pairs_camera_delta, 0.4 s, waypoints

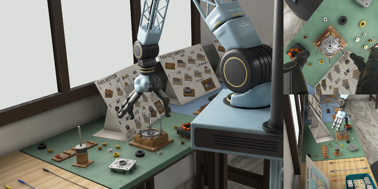R 31 82 1782, 5 96 28, -100 6 -3, 129, tips 0 -80 176, 30 122 160, 0 73 178, -30 121 160. Base. Camera 1524, -6 -96 -29

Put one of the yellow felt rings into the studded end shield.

position x=-1 y=-18 z=-6 rotation rx=-0.2 ry=+0.1 rz=-0.2 grip=-4 thumb thumb_x=+0 thumb_y=+4 thumb_z=+0 index index_x=+0 index_y=+3 index_z=-3 middle middle_x=+0 middle_y=+0 middle_z=+0 ring ring_x=+0 ring_y=+4 ring_z=-3 | base forward=+0 left=+0 turn_left=+0.0
